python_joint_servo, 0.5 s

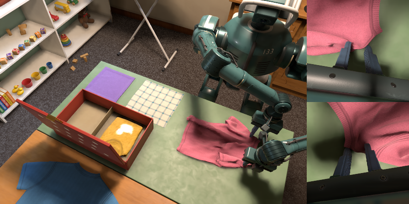R joints 110 -18 -111 88 -78 72 102, 347 138 28, 18 -10 -98, -4 -99 10, 28. L joints 79 31 -78 84 90 -96 -129, 492 135 26, -16 -10 -98, 0 100 -10, 28. Torso joints 284. Base. Camera 993 -67 946, -56 -25 -79, -40 92 -1
right.servo_j([1.929, -0.313, -1.944, 1.534, -1.355, 1.255, 1.786])
right.gripper.move(0.028)
left.servo_j([1.374, 0.549, -1.363, 1.458, 1.577, -1.678, -2.247])
left.gripper.move(0.028)
torso.move(0.284)
base.move(0.000, 0.000, 0.000)

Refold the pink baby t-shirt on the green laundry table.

right.servo_j([1.920, -0.318, -1.935, 1.524, -1.372, 1.225, 1.787])
right.gripper.move(0.033)
left.servo_j([1.385, 0.558, -1.378, 1.460, 1.559, -1.706, -2.259])
left.gripper.move(0.033)
